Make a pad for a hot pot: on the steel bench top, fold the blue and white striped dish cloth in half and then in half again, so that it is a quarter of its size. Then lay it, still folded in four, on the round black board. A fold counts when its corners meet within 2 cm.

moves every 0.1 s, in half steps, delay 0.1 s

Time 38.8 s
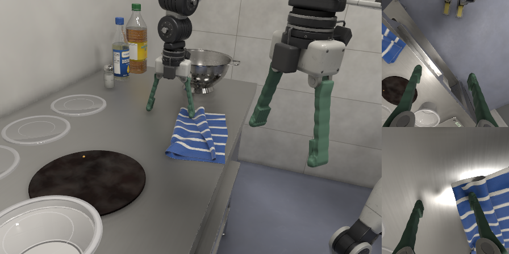C526 R485606482499600500597501478122e532493526 L537564365500600500547500412124e596472328

R518466498500498500460
R525466493500494498460
R525476489500490496460
R521488488499488494460
R519496488499488494460
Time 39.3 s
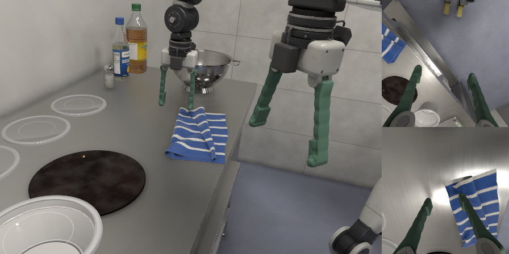C526 R490598481499600500598501482067e534490530 L537564365500600500547500412124e596472328

R519496488499488494460
R521496490499488494500
R521494490499488494500
R519496490499490494500
R515498490499492494500
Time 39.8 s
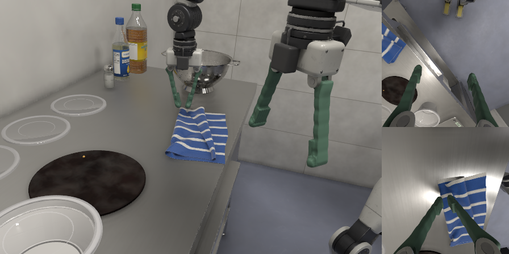C526 R496597478504600499600496493013e534489529 L537564365500600500547500412124e596472328

hold
hold
hold
R506514499500502500500e500498498
R512528501500504500500
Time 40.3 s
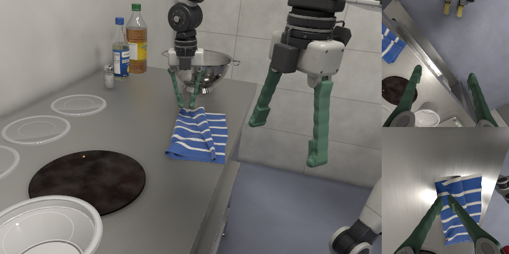C526 R498597477507600499600493497013e533489528 L537564365500600500547500412124e596472328

R514534502500506500500
R512534503500506498500
R506530501
R502524500
R500514500
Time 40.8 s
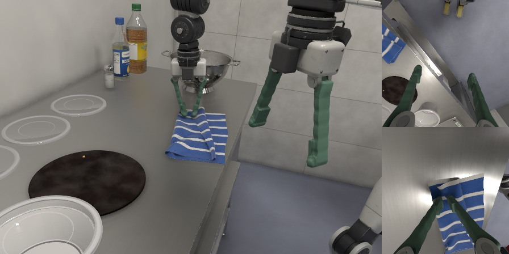C526 R500605477508600499599492493013e533492528 L537564365500600500547500412124e596472328

hold
hold
hold
R518506498500500504536
R532504498501500508500
